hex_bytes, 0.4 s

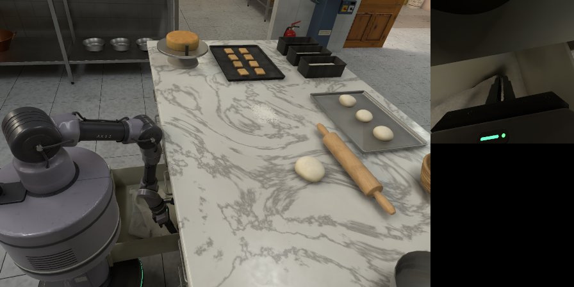R -88 1187 718, 43 88 -19, 18 -29 -94, 8. Camera 1533, 6 65 76, 100 -9 0

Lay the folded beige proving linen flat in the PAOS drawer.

7E786386F7EF7DC7F0E19
